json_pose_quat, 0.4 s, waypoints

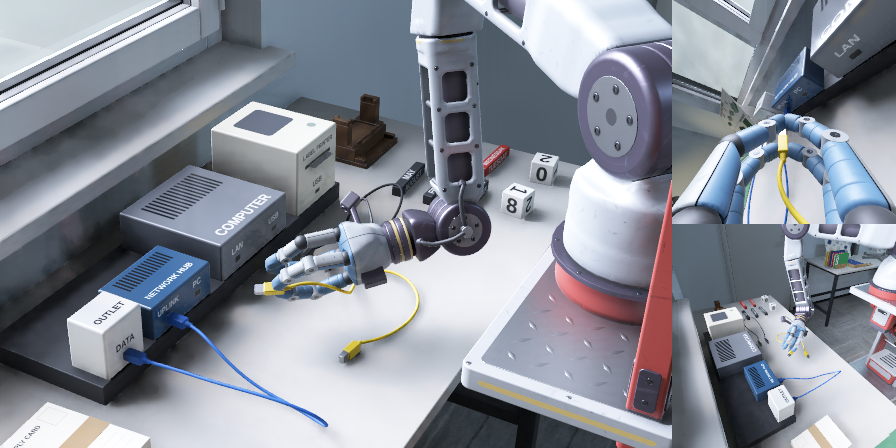R 669 -52 837, 73 64 -22, 18 -50 -85, 0, tips 18 -3 146, 18 6 146, -18 9 145, -18 -12 145. Base. Camera 11 1011 1661, 41 -76 -51, -87 -49 2
{"arm": {"position": [0.669, -0.052, 0.837], "rotation": [0.484, -0.771, 0.130, -0.392], "gripper": 0.000, "thumb": [0.018, -0.003, 0.146], "index": [0.018, 0.006, 0.146], "middle": [-0.018, 0.009, 0.145], "ring": [-0.018, -0.012, 0.145]}, "base": [0.000, 0.000, 0.000]}

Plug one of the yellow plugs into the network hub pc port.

{"arm": {"position": [0.675, -0.048, 0.833], "rotation": [0.495, -0.739, 0.243, -0.387], "gripper": 0.001, "thumb": [0.018, 0.031, 0.120], "index": [0.018, -0.040, 0.106], "middle": [-0.018, -0.034, 0.111], "ring": [-0.018, 0.033, 0.111]}}
